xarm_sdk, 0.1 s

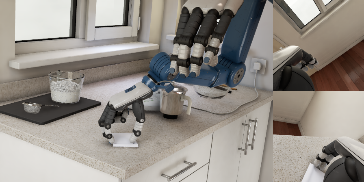R 551 -486 23, 1 -2 -100, 69 -72 2, 50, tips 21 31 176, 34 102 178, 9 102 177, -14 57 93, -30 55 84. L 827 -106 373, 0 0 -100, -100 0 0, 136, tips 21 15 175, 30 -148 177, 6 -149 178, -18 -150 173, -40 -147 146. Camera 1674 309 532, -81 -54 -24, -57 82 8
right.set_servo_cartesian([550.7, -485.8, 23.1, 178.8, 0.2, 43.9])
right.set_gripper_position(312)
right.move_thumb(21.0, 31.0, 176.4)
right.move_index(33.5, 102.1, 177.8)
right.move_middle(8.9, 102.5, 177.4)
right.move_ring(-13.8, 56.7, 93.5)
right.move_little(-29.8, 55.4, 84.4)
left.set_servo_cartesian([826.9, -106.3, 373.0, 179.9, 0.2, -90.0])
left.set_gripper_position(850)
left.move_thumb(21.3, 15.4, 175.3)
left.move_index(29.9, -148.5, 177.0)
left.move_middle(5.7, -149.0, 177.9)
left.move_ring(-17.8, -150.0, 172.6)
left.move_little(-39.9, -147.0, 145.9)

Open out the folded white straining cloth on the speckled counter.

right.set_servo_cartesian([564.5, -460.5, 22.7, 178.7, -0.1, 44.2])
right.set_gripper_position(321)
right.move_thumb(22.8, 29.6, 177.4)
right.move_index(33.5, 101.4, 178.1)
right.move_middle(8.9, 101.8, 177.8)
right.move_ring(-13.8, 56.6, 93.4)
right.move_little(-29.4, 55.5, 84.5)
left.set_servo_cartesian([826.8, -106.5, 373.1, 179.9, 0.1, -90.0])
